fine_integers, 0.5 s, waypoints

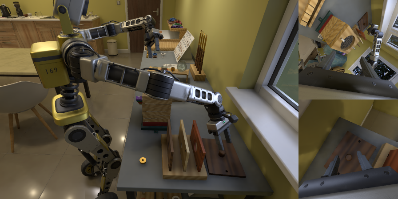R 522 -567 91, 10 -49 -87, -98 -19 0, 54. L 460 -27 357, -23 -69 -68, 13 -72 68, 75. Base. Camera -10 -851 653, 39 74 -55, 88 -47 0
52154,-56731,9073,21228,-17499,5709,5353,45978,-2744,35742,23503,364,-3413,7523,0,0,0

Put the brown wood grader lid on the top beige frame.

52664,-56515,3094,21332,-17451,5748,5353,45985,-2743,35730,23500,365,-3418,7523,0,2,2
